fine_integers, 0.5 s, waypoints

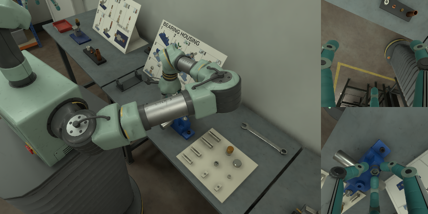R 436 -194 96, 0 0 -100, 100 2 0, 27, tips 0 -22 147, 19 10 146, -19 11 146. L 379 555 324, 0 0 -100, 65 -76 0, 142, tips 0 82 147, 71 -41 147, -71 -41 147. Base. Camera -93 -565 792, 52 41 -75, 62 -78 0
43626,-19441,9639,21915,22460,-47,2718,0,-2172,14668,1869,1035,14621,-1866,1105,14626,37872,55511,32412,29448,10873,-40,14210,0,8199,14658,7109,-4105,14653,-7108,-4104,14654,0,0,0

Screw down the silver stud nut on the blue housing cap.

43619,-19447,9642,21930,22446,-58,1067,0,-1413,14570,1179,660,14526,-1158,714,14534,37866,55491,32424,29448,10871,-40,14210,0,8202,14656,7110,-4106,14652,-7110,-4105,14652,-9,-3,1
